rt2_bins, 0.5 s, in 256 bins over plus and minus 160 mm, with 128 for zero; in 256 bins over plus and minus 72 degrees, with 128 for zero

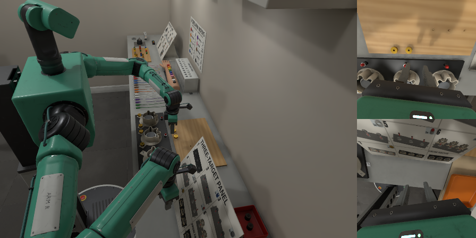R 336 -425 197, 0 0 -100, 15 -99 0, 38. L 523 38 94, 0 0 -100, -30 -95 0, 34. Base. Camera 215 -825 900, 29 73 -62, 94 -34 3

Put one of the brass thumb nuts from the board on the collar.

0 128 128 128 128 128 128 166 152 145 88 129 128 124 176 128 128 128
